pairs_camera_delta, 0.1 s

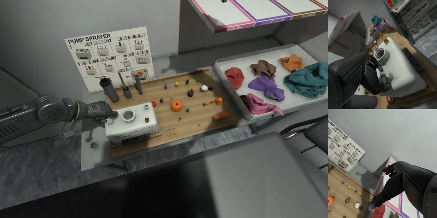R 140 -322 356, 0 48 88, -26 -85 46, 81, tips 13 -10 103, 18 89 104, 3 89 105, -11 90 102, -24 88 86. L -224 43 548, 2 41 91, -90 40 -16, 9, tips 15 -23 90, 15 -51 91, 6 -38 53, -9 -35 48, -19 -35 43. Base. Head -15 61. Camera 682, 0 -48 -88

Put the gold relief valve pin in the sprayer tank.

L: position x=+0 y=+0 z=+0 grip=+4 thumb thumb_x=+0 thumb_y=+2 thumb_z=+1 index index_x=-1 index_y=-5 index_z=+0 middle middle_x=+0 middle_y=+1 middle_z=+5 ring ring_x=+0 ring_y=+1 ring_z=+5 little little_x=+1 little_y=+1 little_z=+4 | base forward=+0 left=+0 turn_left=+0.0
